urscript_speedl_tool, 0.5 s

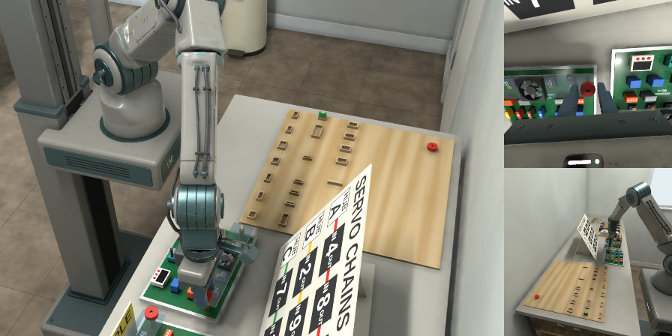R -80 919 681, 0 100 0, -28 0 -96, 30. Base. Camera 1835, 0 67 74, 100 0 0

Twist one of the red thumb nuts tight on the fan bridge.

speedl(in_tool([0.001, 0.001, 0.000, -0.01, 0.00, -2.24]), a=5)
rq_move(186)
set_base([0.000, 0.000, 0.000])
